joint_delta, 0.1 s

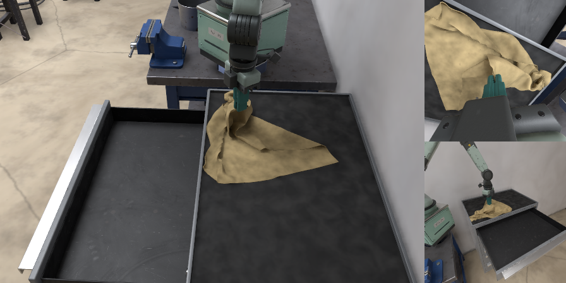R joints 36 37 -10 116 14 28 46, 313 -326 203, 0 0 -100, -98 19 0, 3. Camera 885 -938 850, -55 48 -68, 67 75 0

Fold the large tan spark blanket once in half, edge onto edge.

R487466513510467520457502
